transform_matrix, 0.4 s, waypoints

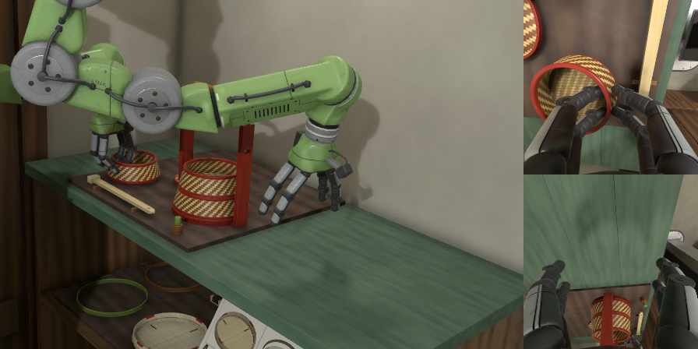R 427 -391 930, 2 21 -98, -100 9 0, 126, tips 18 -74 147, 18 74 147, -18 74 147, -18 -74 147. L 377 171 853, 10 0 -99, -99 0 -10, 3, tips 18 8 146, 18 -11 146, -18 -10 146, -18 8 146. Base. Camera -482 -1199 1405, 67 67 -33, 73 -68 8
right matrix: -0.085 -0.996 0.019 0.427 -0.974 0.087 0.208 -0.391 -0.209 -0.001 -0.978 0.930; gripper: 0.126; thumb: 0.018 -0.074 0.147; index: 0.018 0.074 0.147; middle: -0.018 0.074 0.147; ring: -0.018 -0.074 0.147
left matrix: 0.001 -0.995 0.105 0.377 -1.000 -0.001 0.002 0.171 -0.002 -0.105 -0.994 0.853; gripper: 0.003; thumb: 0.018 0.008 0.146; index: 0.018 -0.011 0.146; middle: -0.018 -0.010 0.146; ring: -0.018 0.008 0.146
base: 0.000 0.000 0.000

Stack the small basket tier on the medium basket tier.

right matrix: -0.085 -0.996 0.019 0.427 -0.974 0.087 0.209 -0.391 -0.210 0.000 -0.978 0.930
left matrix: 0.000 -0.994 0.106 0.379 -1.000 0.000 0.001 0.171 -0.001 -0.106 -0.994 0.888; gripper: 0.000; thumb: 0.018 0.003 0.144; index: 0.018 -0.002 0.143; middle: -0.018 -0.001 0.142; ring: -0.018 -0.001 0.142
